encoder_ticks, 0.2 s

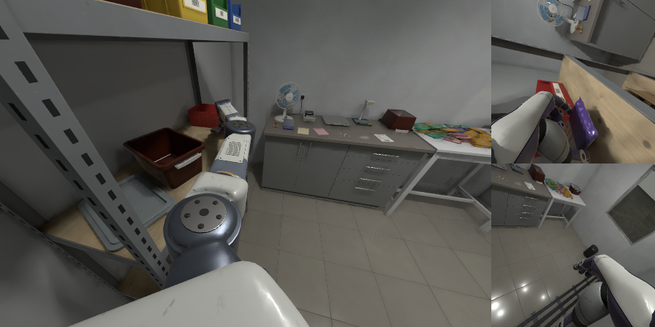R joints 130 12 -77 90 -87 103 -101, 449 38 371, 0 0 -100, 100 0 0, 96, tips 15 -12 123, 21 106 124, 4 106 125, -13 107 122, -28 104 102. L joints 84 60 89 29 -76 -41 -57, 256 992 53, -39 40 -83, -69 -72 -2, 43, tips 14 -6 125, 16 -84 126, 6 -44 69, -10 -40 61, -21 -40 55. Torso joints 868. Base. Camera 80 82 464, 28 76 -59, 94 -34 0
3526,2186,1171,3072,1057,3226,893,96,15,-12,123,21,106,124,4,106,125,-13,107,122,-28,104,102,3002,2729,3059,2374,1188,1576,1400,43,14,-6,125,16,-84,126,6,-44,69,-10,-40,61,-21,-40,55,868,0,0,2048

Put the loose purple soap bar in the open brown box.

3526,2189,1172,3074,1057,3225,894,96,15,-12,123,21,106,124,4,106,125,-13,107,122,-28,104,102,3004,2723,3060,2386,1191,1576,1392,28,15,-27,123,17,-64,124,6,-44,66,-10,-40,58,-21,-40,53,868,0,0,2048
